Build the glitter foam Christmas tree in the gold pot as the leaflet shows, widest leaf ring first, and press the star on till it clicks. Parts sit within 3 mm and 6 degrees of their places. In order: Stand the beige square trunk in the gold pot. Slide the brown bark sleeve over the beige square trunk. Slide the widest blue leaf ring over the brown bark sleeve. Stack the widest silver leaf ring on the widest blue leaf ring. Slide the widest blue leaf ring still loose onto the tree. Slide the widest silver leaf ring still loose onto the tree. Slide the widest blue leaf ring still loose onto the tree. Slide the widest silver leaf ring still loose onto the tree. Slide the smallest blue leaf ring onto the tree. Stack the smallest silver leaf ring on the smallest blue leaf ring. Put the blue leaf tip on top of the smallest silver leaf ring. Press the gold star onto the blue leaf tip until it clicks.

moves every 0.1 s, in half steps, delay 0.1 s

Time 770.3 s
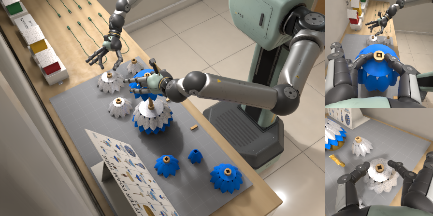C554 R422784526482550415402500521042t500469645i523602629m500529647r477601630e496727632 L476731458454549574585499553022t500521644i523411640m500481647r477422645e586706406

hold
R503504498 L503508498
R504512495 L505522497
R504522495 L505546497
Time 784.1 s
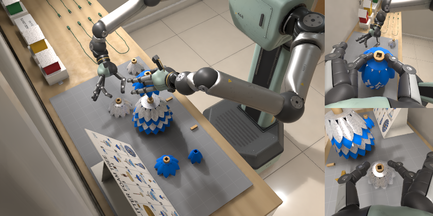C554 R434784485535550421408500460041t500470645i523603629m500529647r477599633e478720576 L477729458442550565575499567022t500521645i523422645m500482646r477413641e591713404

hold
hold
hold
R504504499 L502508499
R504512499 L502522499
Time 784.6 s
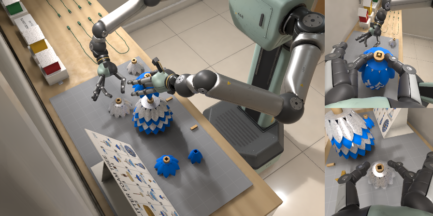C554 R434784485535550421408500460041t500470645i523603629m500529647r477599633e478720576 L477731458442550565575499567022t500521645i523422645m500482646r477413641e591714404

R508524497 L502546499
R508530494 L502568499
R507532495 L502586499
R508528497t500502500m500498500r500504497 L503594500
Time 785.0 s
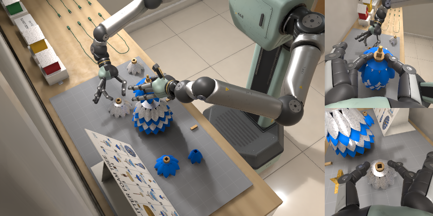C554 R435790483535550421408500460041t500470645i523603629m500529647r477599633e479724572 L476743458443550565575499567022t500521645i523422645m500482646r477413641e592722405

R507520500t500505500m500495500 L503586500
R504510502t500509500m500492500 L503568500t500495498m500508497e503522505
Rt500511500m500490500 L504542499t500498499m500503499e502512503
Rt500511500m500489500 L504518499t500501500m500499500
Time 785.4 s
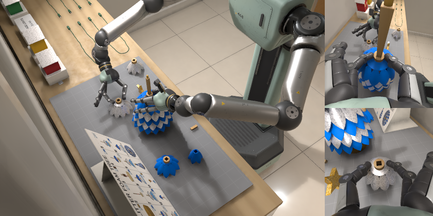C554 R435794483535550421408500460030t500475645i523603629m500523647r477602630e480725570 L476760458443550565575499567022t500521645i523422645m500481646r477413641e594728406

Rt500504499i500499501m500494498r500499500 L503504500
Rt500508496i500495504m500486494r500496503 L503500500t500501500m500499500
Rt500513494i500494505m500478490r500494505 L510494493t500501500
Rt500514494i500494505m500478490r500494505 L520488481t500504500m500497500
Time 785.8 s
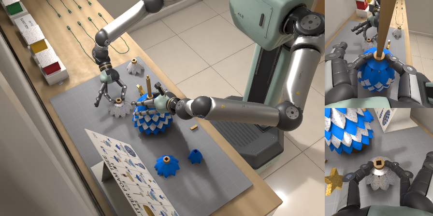C554 R435794483535550421408500460022t500479645i523601630m500519646r477600631e480725570 L477761458442550565575499567025t500522645i523422645m500480647r477413641e594728406

R506490501t500516494i500494505m500477490r500494505 L531480468500496500500t500508500i500492496m500493500r500495497
R506480501500498500500i500494505r500493505 L538478461500492500500t500502500i500487493m500498500r500492494
R506458501498494501500i500493505r500493504 L535488460500484500500t500503500i500486492m500497500r500492494
R507438500500490503500i500493504r500493504 L525504463500476500500t500504500i500487492m500496500r500492494
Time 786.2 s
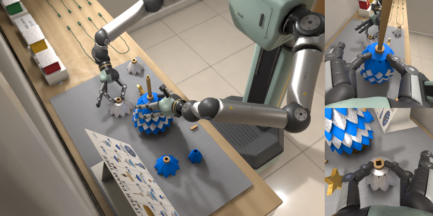C554 R435793483535550421409500459021t500480644i523594636m500518646r477593637e480724570 L482758451440550563572499569034t500527645i523415641m500475647r477409639e601727403

R511420502500490500500i500496503r500493504 L519514464500468500500t500503500i500489492r500492493
R520408503502490499500i500495503r500493504 L516520464500464500500i500492493r500494495
R530404504r500493504 L514522465498462501500t500501500i500495496r500497497
R538402502i500499501r500494503 L514524465498462501500i500497497r500496496e543512499
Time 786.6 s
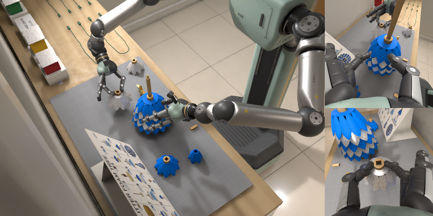C554 R437777483540550424412500453021t500480644i523588641m500518646r477585642e478715573 L486761442428550548555499583040t500530645i523401632m500472647r477401632e613730401

R542402504i500499501r500495502 L513522466501462502500
R542402504e500474552 L513522466501462502500
R540402501i500502498e498470538 L512526465500460500500i500496497
R538404498e500472524 L511524463500460500500i500496496
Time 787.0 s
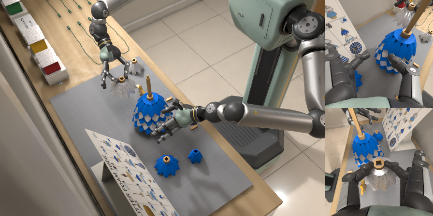C554 R446753483541551424412500453021t500480644i523585643m500518646r477578645e477708590 L489767433416550522525499597041t500530645i523401633m500471647r477401632e624734402

R536406499e501470519 L512526465500462500500
R537406503 L513524466498462501500i500496497
R538404505 L510522466498462501500
R540404504 L510524466500462500500i500497497
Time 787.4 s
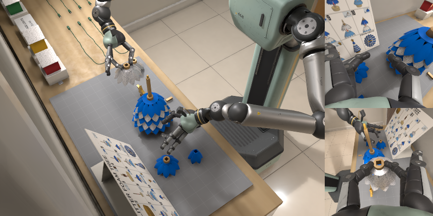C554 R454732483541551424412500453021t500480644i523584643m500518646r477577645e477702595 L491773424413550497496499600041t500530645i523399631m500471647r477401632e627738403

R536408502 L509524464500460500500e493538517
R532420500 L508522463500462500500e493554527
R524440500 L508522463500462500500e491564536
R516466501 L509522464498462501500e486562539
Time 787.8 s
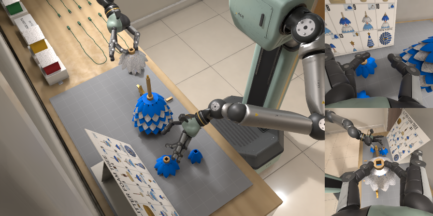C554 R460714483541551424412500452021t500480644i523583643m500518646r477577645e478696596 L492778415418550473468499595041t500530645i523397629m500471647r477401632e627748408

R507482503 L508522467498462501500e482556537
R504490502 L507520473497464500500e478542531
R504494502 L508516480499472498500e479528522
L505510487500482500500e485516513
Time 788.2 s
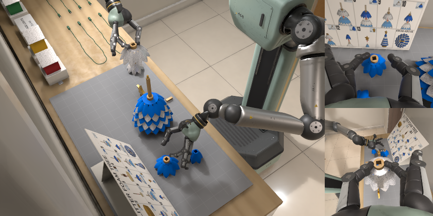C554 R462710483541551424412500452021t500480644i523583643m500518646r477577645e478695596 L494783408428550452444500583041t500530645i523397629m500471647r477401632e624757415

L503502493e489508505
hold
hold
hold
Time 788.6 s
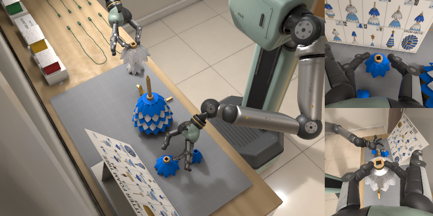C554 R462710483541551424412500452021t500480644i523583643m500518646r477577645e478695596 L494784406431550448440500580041t500530645i523397629m500471647r477401632e623758415

hold
hold
R510498490
R517498476498498501500
R526500454
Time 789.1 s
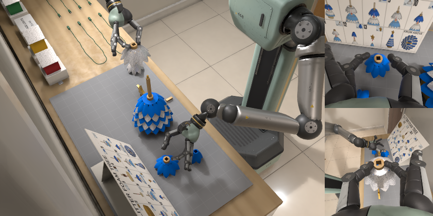C554 R463710482541550424412500452021t500480644i523583643m500518646r477577645e478696596 L494784406430550448440500580041t500530645i523397629m500471647r477401632e623758415

R535504438
R540512432
R542520435
R535530448e498518467
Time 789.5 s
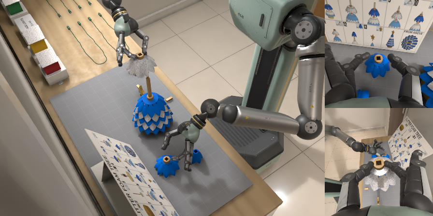C554 R471713467542550425413500451021t500480644i523583643m500518646r477577645e476699585 L494784406430550448440500580041t500530645i523397629m500471647r477401632e623758415

R525538463e501518477
R515538480
R509538491
R503534498
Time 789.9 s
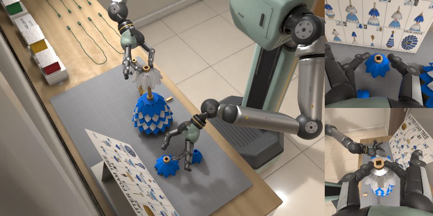C554 R474721461542550424413500451021t500480644i523583643m500518646r477577645e476702583 L494784406430550448440499580041t500530645i523397629m500471647r477401632e623758415

R504536502
R502532503
R502530503
R501520504
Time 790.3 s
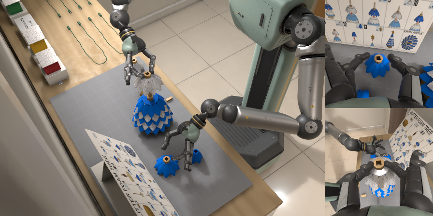C554 R474728461542550424413499451021t500480644i523583643m500518646r477577645e476706583 L494784406430550448440499580041t500530645i523397629m500471647r477401632e623758415

R502512503
R501504502
hold
hold
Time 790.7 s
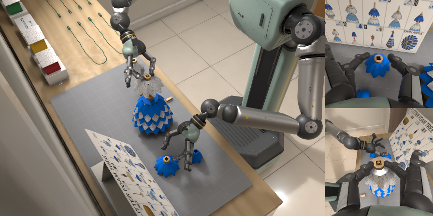C554 R474731461542550424413499451021t500480644i523583643m500518646r477577645e476708584 L494784406430550448440499580041t500530645i523397629m500471647r477401632e623758415

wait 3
R501498502
hold
hold
R502508503 L500504500e495510506
R501520502 L499512498e494516512
R503542500 L495522496e494518516
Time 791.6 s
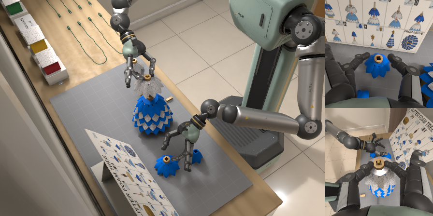C554 R474733461542550424413499451021t500480644i523583643m500518646r477577645e476709584 L494786406430550448440499580041t500530645i523397629m500471647r477401632e623759416

R502564499 L494528495e490514514
R500580500 L493532497
R500582503 L493530497t500498500m500502500r500497497
R501566504 L496520498t500495500m500506500
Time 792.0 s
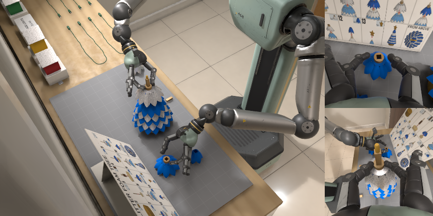C554 R474747461542550424413500451021t500480644i523583643m500518646r477577645e477715584 L492792405430550448440500580041t500530645i523397629m500471647r477401632e622761418

R502548503500500500500t500512496i500504497m500483494e502512499 L498510501t500491500m500509500
R502526503t500504499i500502499m500494499e500504497 Lt500489500m500511500r500496496
R502510503t500499500i500501500m500501500 Lt500488500m500511500
R502502503 Lt500496499i500501501m500507498r500496497
